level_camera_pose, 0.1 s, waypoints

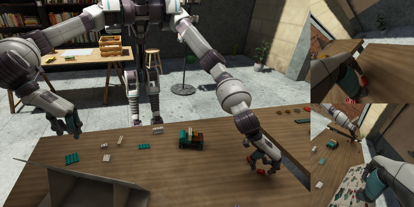R -302 405 483, 0 100 0, 96 0 -26, 26, tips 22 26 153, 22 90 155, 9 54 92. L 487 695 565, 0 100 0, -94 0 35, 28, tips 21 -25 153, 22 -92 155, 8 -54 92. Base. Camera 723, 0 52 86, 100 1 0
R424601371500600500596500474026t500500500i500500500m500500500 L622674391500600500406500535028t500500500i500500500m500500500 B500500500

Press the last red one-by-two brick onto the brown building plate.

R424602371500600500596500473025m500500499 L622674391500600500406500535026t500498500i500502500
